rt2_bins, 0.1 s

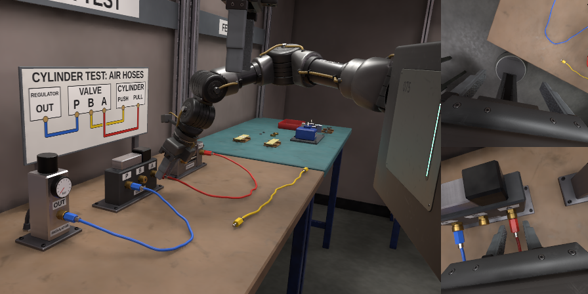R 635 -452 69, 46 -12 -88, -25 -97 0, 34. L 385 30 397, 0 0 -100, 0 -100 0, 110. Camera 324 579 403, 14 -96 -23, -99 -16 6

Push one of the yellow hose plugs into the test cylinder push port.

0 126 129 132 128 128 128 176 128 128 128 128 128 128 0
